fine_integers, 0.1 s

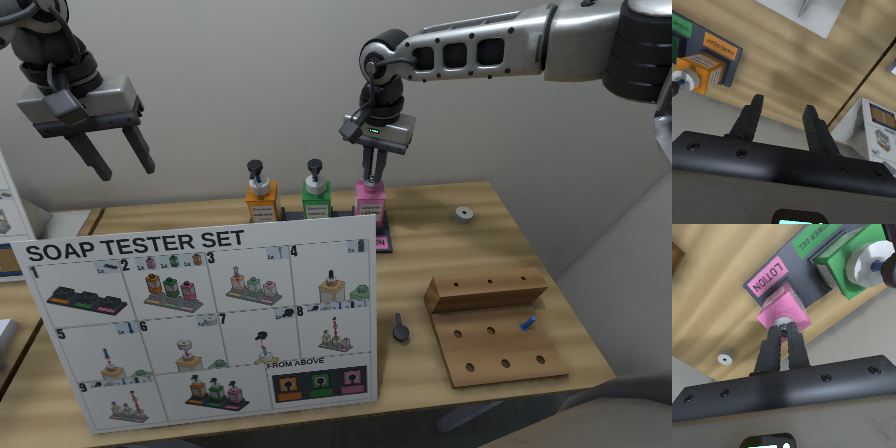R 533 -228 161, 0 0 -100, 66 75 0, 11. L 556 168 252, 0 0 -100, 2 100 0, 50. Base. Head -17 49. Camera 115 -23 539, 63 -20 -75, -30 -96 0
53327,-22765,16089,-11007,-29385,-23,1056,55559,16801,25224,261,31408,-2,5015,0,0,0,-3008,8501

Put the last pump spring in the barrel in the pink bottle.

53331,-22772,15737,-11011,-29393,-31,3,55554,16804,25227,260,31408,-2,5014,-1,-4,-4,-3003,8501
